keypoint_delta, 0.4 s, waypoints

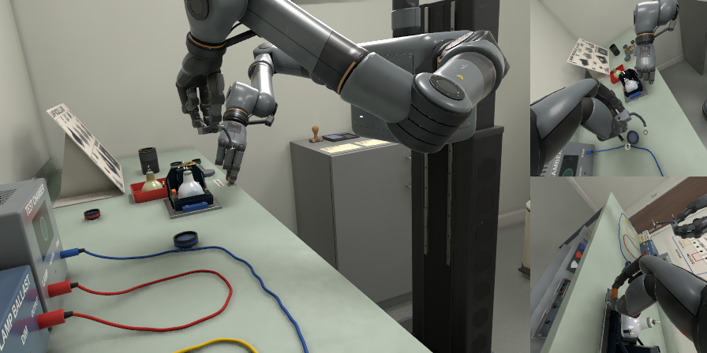R -113 253 956, -32 94 -11, 5 -10 -99, 6, tips 16 30 123, 25 61 125, 6 45 63, -14 43 56. L -112 94 748, 0 100 0, 57 0 -82, 15, tips 16 -31 123, 25 -62 125, 6 -63 124, -14 -43 56. Base. Camera 322, -3 26 96, 99 10 0

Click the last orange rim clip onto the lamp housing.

R436498517503500491502501503t506522492i498479491m500500500r500500500 L500500500492500512508500488t503481494i500510497m499508497r500500500 B500500500
